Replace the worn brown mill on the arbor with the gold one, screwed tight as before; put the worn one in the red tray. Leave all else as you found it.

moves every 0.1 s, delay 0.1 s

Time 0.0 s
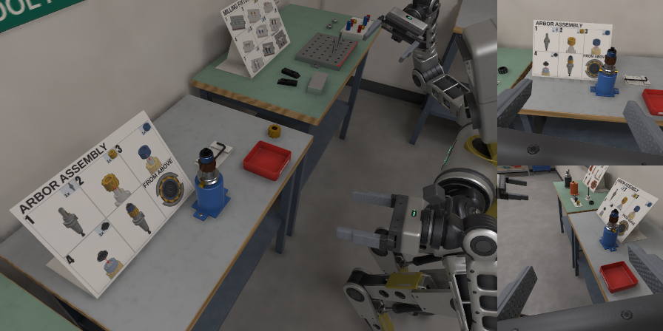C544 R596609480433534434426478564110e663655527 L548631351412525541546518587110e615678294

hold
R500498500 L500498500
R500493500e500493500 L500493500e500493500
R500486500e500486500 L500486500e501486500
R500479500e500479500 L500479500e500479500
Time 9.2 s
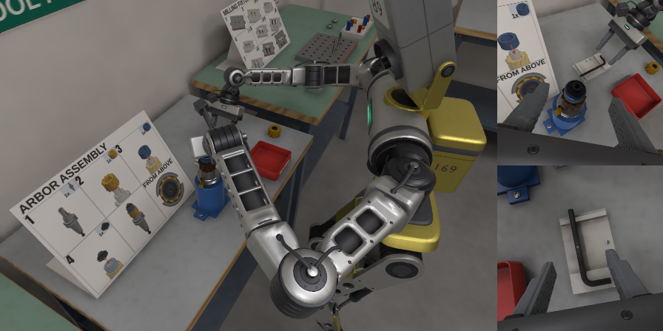C544 R477693479476587457412500548060e560654520 L477642413476564573595500532072e521621309

hold
hold
R498505496500500500470
R496511491
R493519482
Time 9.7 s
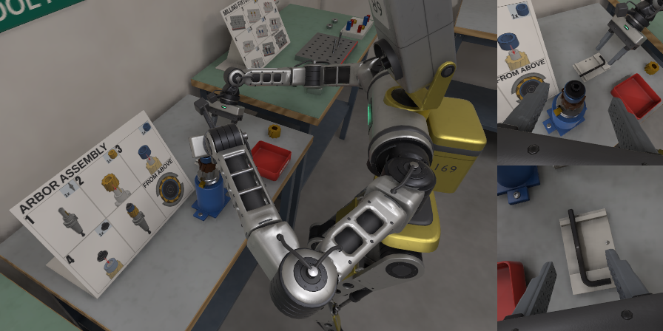C544 R476694477476587456412500548043e559655519 L477641413476564573595500532072e521621309

R490523477
R490524479
R492521485500500500500
R495516490
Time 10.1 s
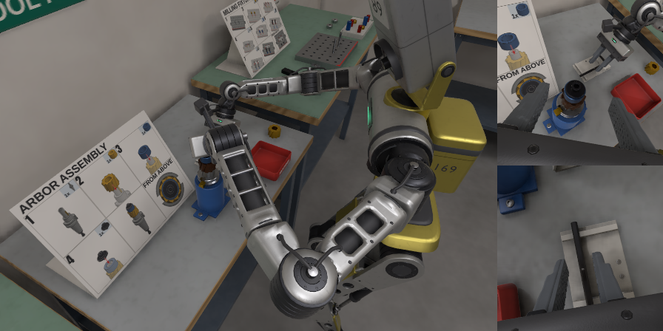C544 R473704469476587456412500548030e555658512 L477641413476564573595500532072e521621309

R497512493
R498507496
hold
hold
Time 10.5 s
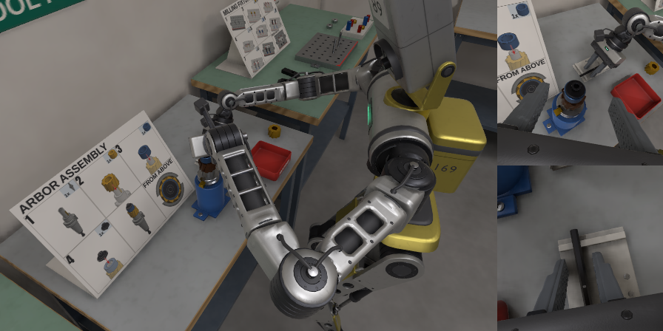C544 R471708466476587456412500548030e554660510 L477641413476564573595500532072e521621309

R500500500500500500470
hold
hold
R500500500
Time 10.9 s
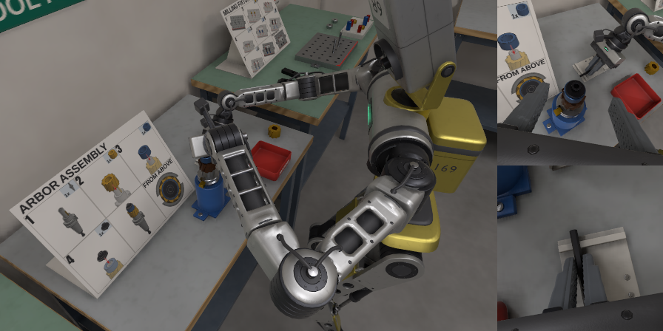C544 R471708466476587456412500548008e554660510 L477641413476564573595500532072e521621309

hold
hold
R500492500
R499482500499501500500
R498471498496505501500 L500500500
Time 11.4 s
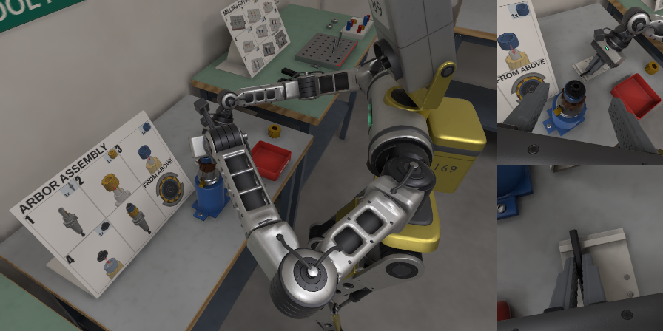C544 R471705466476586456413500549008e554658511 L477641413476564573595500532072e521621309

R497463496492510502500
R495458493489513503500
R494457490487514503500
R493458487487513502500
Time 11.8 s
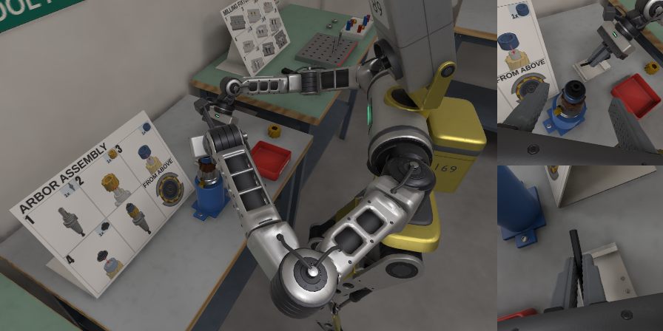C544 R469688463464578449422505563008e556657515 L477641413476564573595500532072e521621309

R491459485486512502500
R490460483485512502500
R491461481485512502500e497502495
R490462480485511501500e495503492
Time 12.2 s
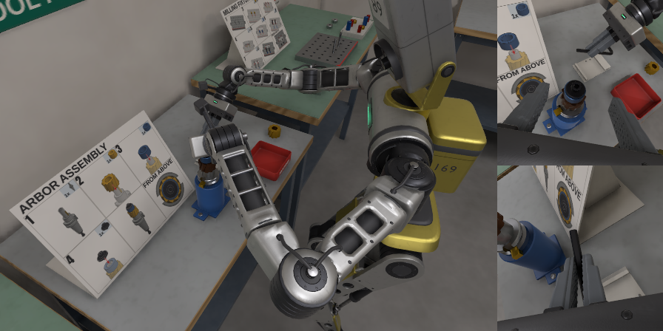C544 R466671456453566441435518573008e555656514 L477641413476564573595500532072e521621309

R489464480484510501500
R489466481484510501500
R490468481484509501500
R490470482483509500500
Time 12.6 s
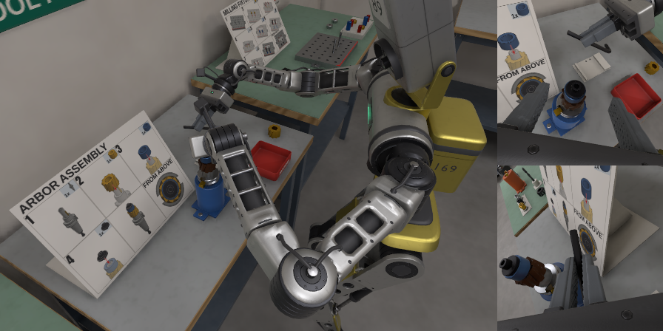C544 R461656448443551435445536576008e553657511 L477641413476564573595500532072e521621309

R491473482483508499500
R491476483483508499500
R492478485483508499500
R492481486483507498500
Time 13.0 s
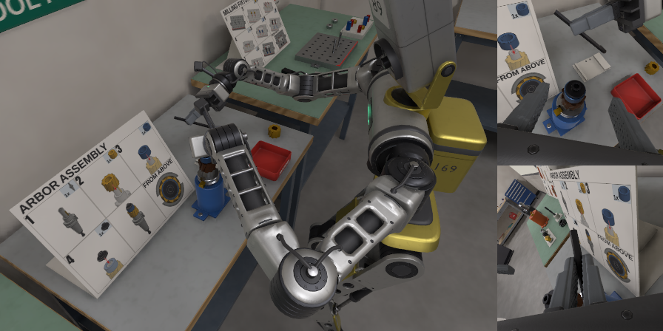C544 R458645441436535431455556570008e550659506 L477641413476564573595500532072e521621309

R493483488483507497500
R493487489483507497500
R494488491483506497500
R495491492482506496500
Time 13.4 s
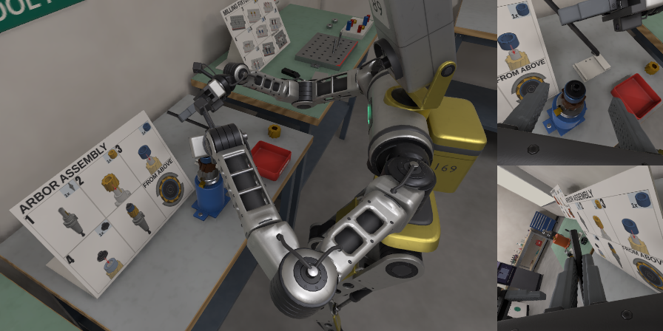C544 R455639436431521431465574557008e550663501 L477641413476564573595500532072e521621309

R495494493482506495500
R496496495483506495500
R497497496483506494500
R497500497483506493500
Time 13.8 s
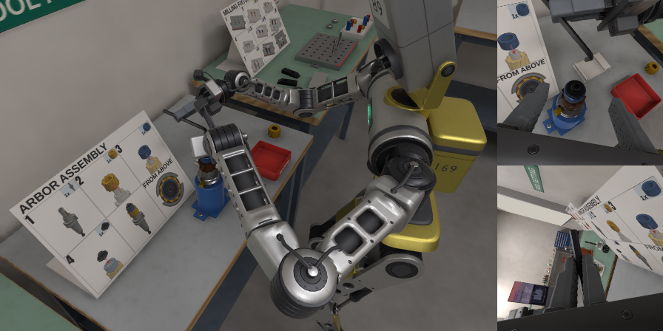C544 R453637434426509433476589539008e551668495 L477641413476564573595500532072e521621309

R497501498484505493500
R498503499484505493500
R499504500484505492500
R499506500484505492500
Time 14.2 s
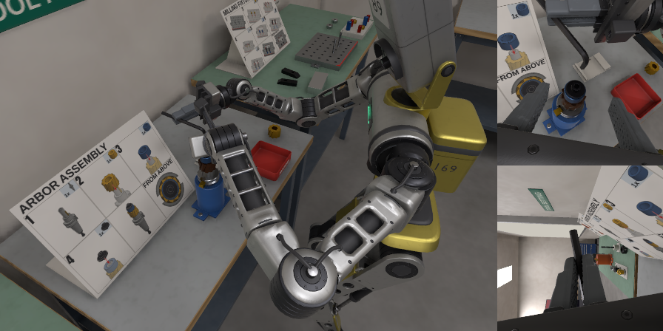C544 R452638433422503438489598517008e553674489 L477641413476564573595500532072e521621309

R499507500485505492500
R499506500489504494500
R499504500493502496500
hold
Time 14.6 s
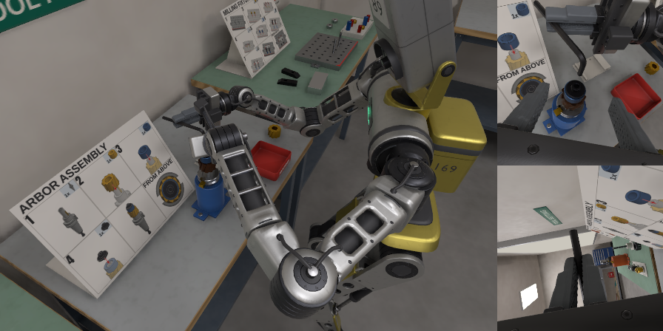C544 R452640433419500442499600501008e556678483 L477641413476564573595500532072e521621309

R500501500499500499500
hold
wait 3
R501504498499500498500
R501509495498501495500
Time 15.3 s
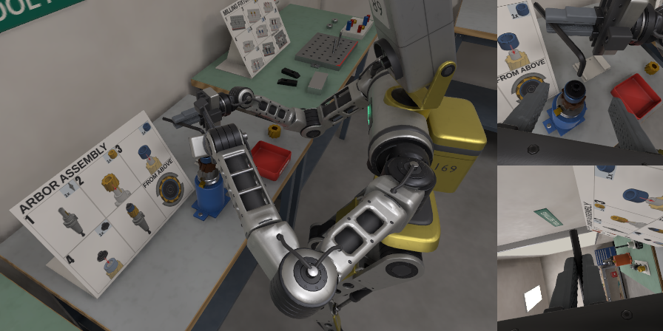C544 R452641433419500442500600500008e556678482 L477641413476564573595500532072e521621309

R501512493497501494500
R501512493497501494500
R501511496498501496500
R501508499
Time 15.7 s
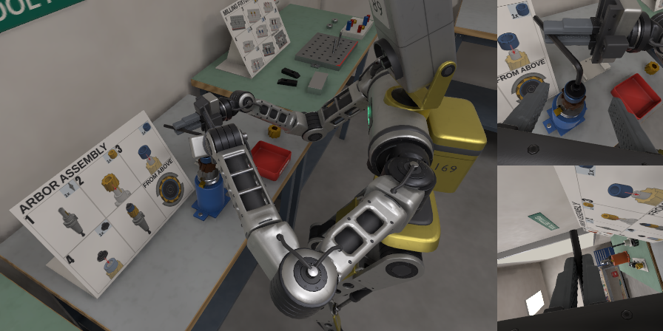C544 R452646430418505443509600496008e557680479 L477641413476564573595500532072e521621309

R500504502500502500500
R500503503500504500500
R501501505501505501500
R502499505502505502500
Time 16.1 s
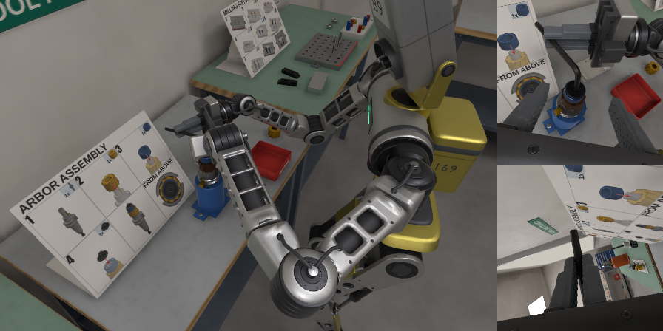C544 R452647431416505446509599495008e559682477 L477641413476564573595500532072e521621309

R501498505502505502500
R500498504502505503500
R501498504502506503500
R502498505502506504500
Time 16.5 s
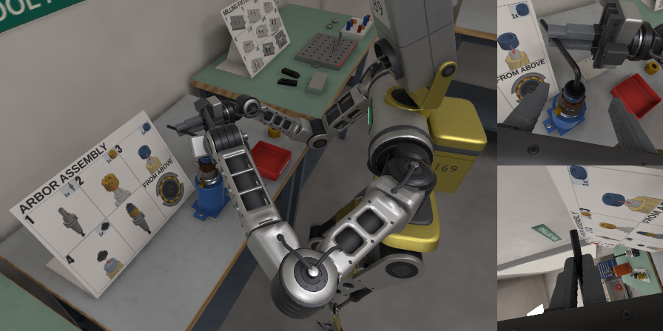C544 R453646433412503452505600497008e561683473 L477641413476564573595500532072e521621309

R502499503503504505500
R501499501504501505500
R500500500503498504500
R499501499502496502500
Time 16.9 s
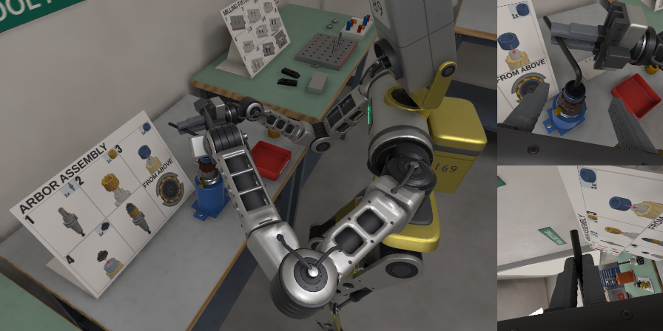C544 R454645433410499455499600499008e562684474 L477641413476564573595500532072e521621309

R498502497502495501500
R497502496502495501500
R498501496501494501500
R498500497501494501500
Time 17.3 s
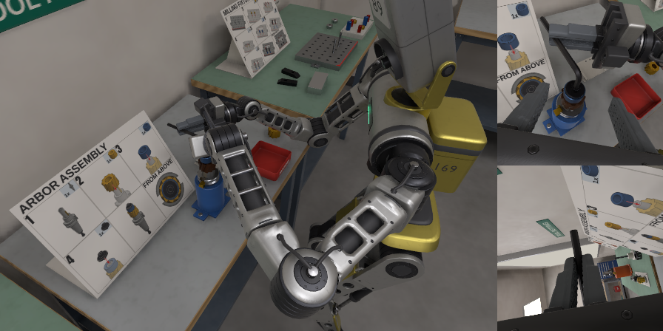C544 R454646432414499449498600501008e560682479 L477641413476564573595500532072e521621309

R498500496501494501500
R498500495500494500500
R498501495500494500500e494491514
R498501496500494501500
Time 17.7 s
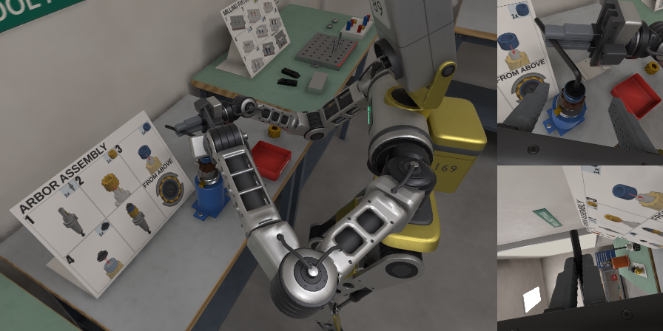C544 R453645430419499442498600500008e557679484 L477641413476564573595500532072e521621309

R498501495500492500500
R497502493500490498500
R497502491500489498500
R497501490500489499500
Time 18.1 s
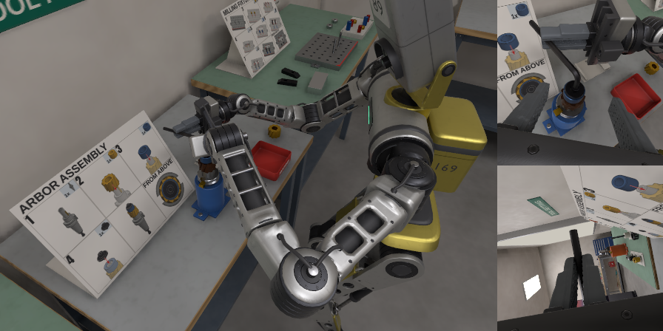C544 R452646428426499433500600500008e554674489 L477641413476564573595500532072e521620309

R497501490500489500500
R498501490501489500500
R498501490501489500500
R499501490500489500500
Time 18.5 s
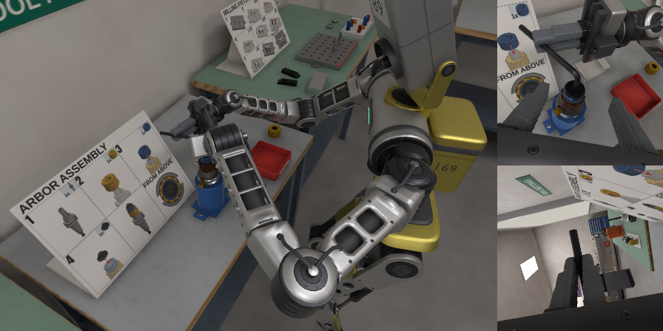C544 R451646425438500422500600500008e549670488 L477641413476564573595500532072e521620309

R499501490500490500500
R500501490500490500500
R500501490500489500500
R501500490500490500500
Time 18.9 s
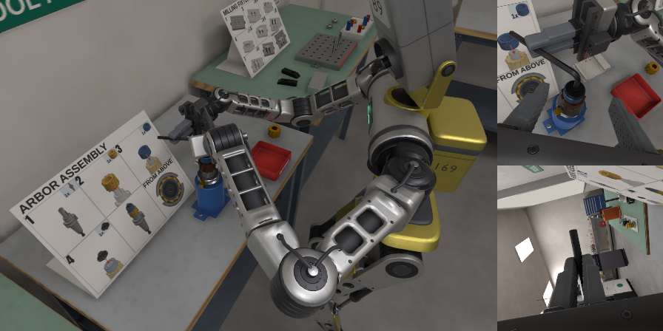C544 R451646421451500413500600500008e545666484 L477641413476564573595500532072e521620309

R501500493500494500500
hold
hold
R500499501501503500500 L500499500499503501500
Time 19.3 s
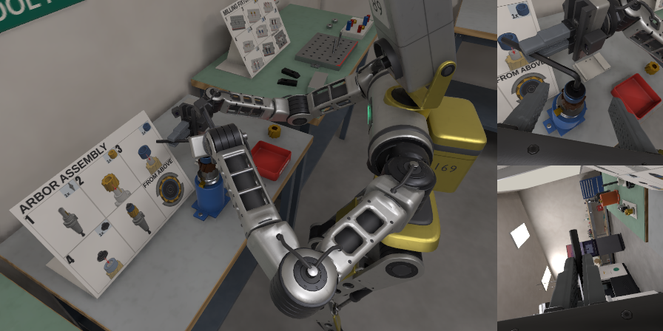C544 R451646419458500409500600499008e543664483 L477641413476564573595500532072e521620309

R500497503500505500500 L501499500497505503500
R500492503500504501500 L501498500495509505500
R500487502 L501497501493512506500
R501488501503499502500 L501497501492514507500
